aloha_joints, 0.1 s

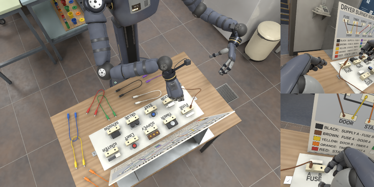R joints 46 20 -54 98 21 -84 82, 591 -32 118, 5 34 -94, 94 -34 -7, 12, tips 15 28 124, 15 66 125, 6 43 74, -10 40 66, -21 39 60. L joints 17 32 2 88 88 -74 -1, 539 236 140, -15 -79 -59, -96 25 -9, 96, tips 15 12 123, 21 -106 124, 4 -106 125, -13 -107 122, -28 -104 102. Torso joints 765. Camera 941 -442 1131, -42 20 -89, 51 86 -4
[0.293, 0.552, 0.040, 1.540, 1.537, -1.288, -0.010, 1.00, 0.015, 0.012, 0.123, 0.021, -0.106, 0.124, 0.004, -0.106, 0.125, -0.013, -0.107, 0.122, -0.028, -0.104, 0.102, 0.809, 0.341, -0.942, 1.709, 0.366, -1.474, 1.428, 0.12, 0.015, 0.028, 0.124, 0.015, 0.066, 0.125, 0.006, 0.043, 0.074, -0.010, 0.040, 0.066, -0.021, 0.039, 0.060, 0.765]

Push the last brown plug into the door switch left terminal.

[0.293, 0.552, 0.041, 1.539, 1.537, -1.288, -0.011, 1.00, 0.015, 0.012, 0.123, 0.021, -0.106, 0.124, 0.004, -0.106, 0.125, -0.013, -0.107, 0.122, -0.028, -0.104, 0.102, 0.845, 0.268, -0.991, 1.675, 0.333, -1.646, 1.463, 0.12, 0.015, 0.028, 0.124, 0.015, 0.065, 0.125, 0.006, 0.044, 0.074, -0.010, 0.041, 0.066, -0.021, 0.039, 0.059, 0.765]
